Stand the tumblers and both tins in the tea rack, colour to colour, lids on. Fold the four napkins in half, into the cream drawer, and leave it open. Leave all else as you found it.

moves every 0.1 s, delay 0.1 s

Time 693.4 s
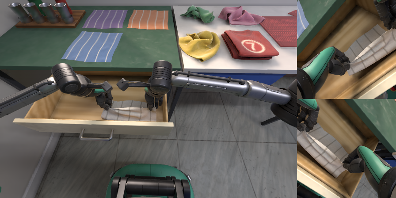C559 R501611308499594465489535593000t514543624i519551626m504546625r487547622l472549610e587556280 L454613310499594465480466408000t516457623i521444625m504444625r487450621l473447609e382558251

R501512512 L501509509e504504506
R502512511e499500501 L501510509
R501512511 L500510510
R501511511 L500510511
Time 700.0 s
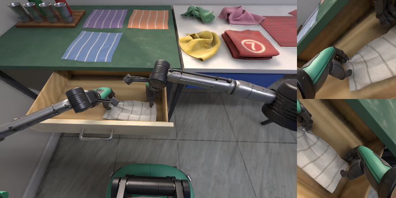C559 R501620321498594466490534594043t515518624i521575626m504576625r487576621l473577610e584559281 L452625320500600498491498400032t515476624i521430625m504430625r488429621l472427609e382563246

hold
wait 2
L500500500
L500501500
hold
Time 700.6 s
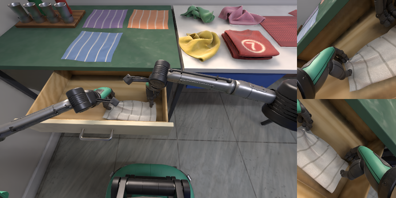C559 R501620321498594466490534594043t515518624i521575626m504576625r487576621l473577610e584559281 L452625320500600497491497400032t515476624i521430625m504430625r488429621l472427609e382562246

L500501499
L500501499
L500502500
hold
